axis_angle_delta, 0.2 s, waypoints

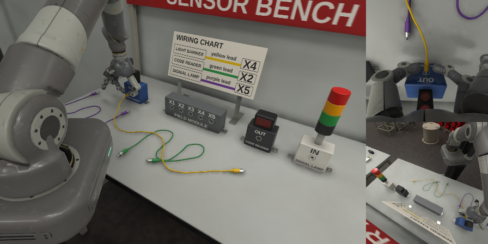R 106 665 59, 5 7 -100, -81 58 0, 25, tips 0 -26 158, 30 123 158, 0 23 160, -30 123 158. Base. Camera 310 -327 568, 5 83 -56, 100 -4 3

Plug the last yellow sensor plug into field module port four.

position: 0.5 -2.1 1.9; rotation: -0.13 0.07 -0.99 3.5; gripper: 2.5; thumb: 0.0 -0.1 0.0; index: 0.0 0.2 -0.1; middle: 0.0 0.0 0.0; ring: 0.0 0.2 -0.2
base: 0.0 0.0 0.0
